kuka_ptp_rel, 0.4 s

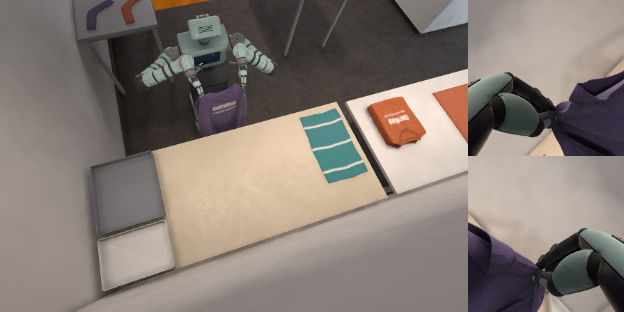R joints 105 71 -45 130 87 -110 109, 531 -130 339, 57 6 -82, 81 8 57, 0, tips 16 37 103, 19 48 106, 5 43 104. L joints 89 50 -21 129 89 -137 107, 533 123 338, 57 -7 -82, -81 9 -58, 0, tips 16 -43 102, 19 -52 107, 6 -41 103. Torso joints 136. Base. Camera 1303 -211 1430, -32 13 -94, 31 95 3

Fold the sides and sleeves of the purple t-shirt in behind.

R: PTP_REL {A1 -6.72, A2 -0.37, A3 -2.72, A4 3.90, A5 -6.00, A6 1.77, A7 2.76}
L: PTP_REL {A1 -8.32, A2 -1.17, A3 -1.47, A4 3.52, A5 -5.69, A6 2.79, A7 -0.98}
SET_torso({t1 1.0})
